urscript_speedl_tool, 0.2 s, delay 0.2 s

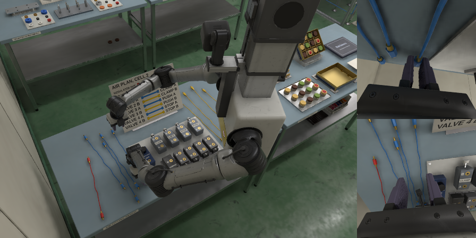R -263 1212 998, -10 99 13, 82 0 57, 38. L -111 1393 774, 29 85 -44, 83 0 56, 14. Base. Camera 1422, 3 76 65, 100 -4 0

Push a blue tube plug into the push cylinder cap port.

speedl(in_tool([0.081, 0.005, 0.160, -0.02, 0.63, 0.05]), a=5) # right
rq_move(153) # right
speedl(in_tool([-0.038, 0.001, 0.024, 0.00, 0.00, 0.00]), a=5) # left
rq_move(254) # left
set_base([0.000, 0.000, 0.00])
